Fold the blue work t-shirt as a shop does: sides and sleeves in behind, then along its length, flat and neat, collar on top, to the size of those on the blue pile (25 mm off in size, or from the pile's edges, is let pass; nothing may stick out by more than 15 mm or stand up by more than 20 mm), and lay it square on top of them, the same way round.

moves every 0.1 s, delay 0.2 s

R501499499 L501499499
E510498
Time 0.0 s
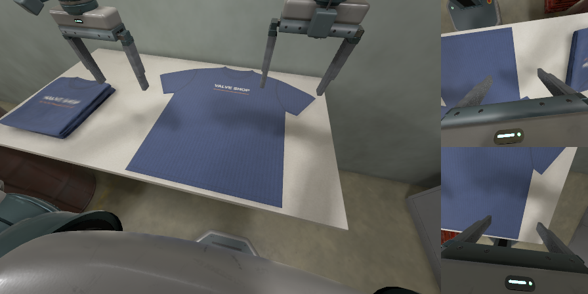C556 R543566338500600500598500478128e618510300 L429574353500600500402500522128e369489295 E513555

E535494
E569489
E601484
E620481
E622480
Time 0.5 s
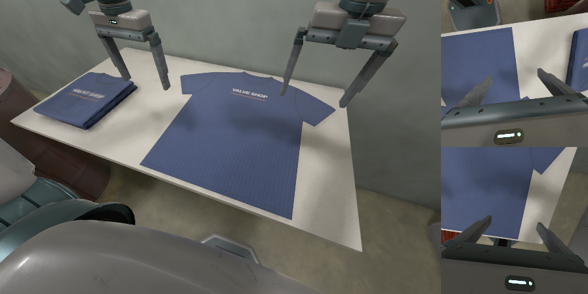C554 R560567329500600500593500463128e628511279 L450574363500600500407500538128e381490315 E522553

E605483
E571488
hold
hold
hold
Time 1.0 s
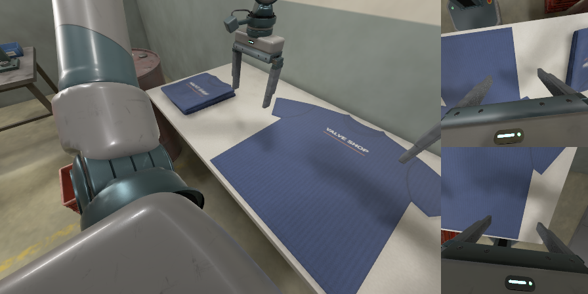C549 R603568282500600500560500420128e636513204 L526576368500600500440500580128e443492363 E553548

hold
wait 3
B500499503
B500496510
B501492520
B502488529
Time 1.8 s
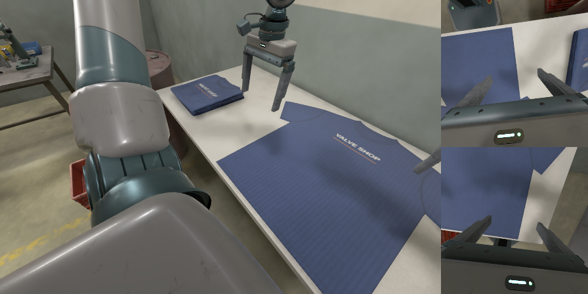C549 R605569279500600500558500418128e635513200 L530576367500600500442500582128e447492364 E555548

B503484538
B503480546
B503477555
B504474562
B505472568
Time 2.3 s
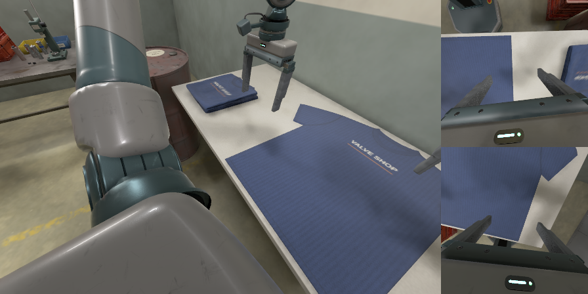C549 R605569279500600500558500418128e635513200 L531576367500600500442500582128e447492364 E555548

B505470573
B506468578
B506466581
B506465584
B506465585
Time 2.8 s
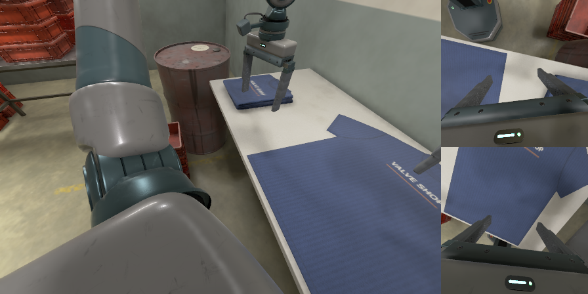C549 R605569279500600500558500418128e635513200 L531577367500600500442500582128e447492364 E555548

B507465585
B507466583
B506467581
B506468578
B505470574
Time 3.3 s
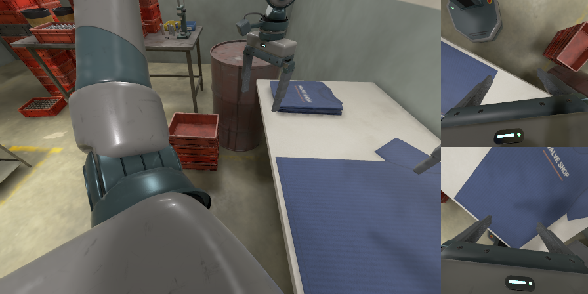C549 R605569279500600500558500418128e635513200 L531576367500600500442500582128e447492364 E555548

R499499498 B505472569
B504474562
B504477555
B503481547
B502484538
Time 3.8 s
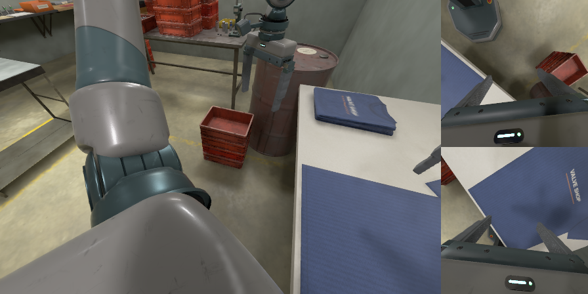C549 R605569279500600500558500418128e635513200 L530576367500600500442500582128e447492364 E555548

B501488529
B501492520
B501496511
hold
hold
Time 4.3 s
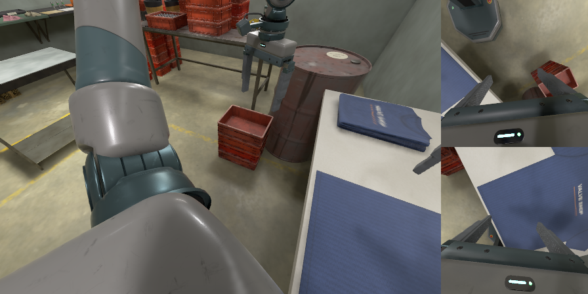C549 R605569279500600500558500418128e635513200 L530576367500600500442500582128e447492365 E555548

hold
hold
E498500
E484500
E459500
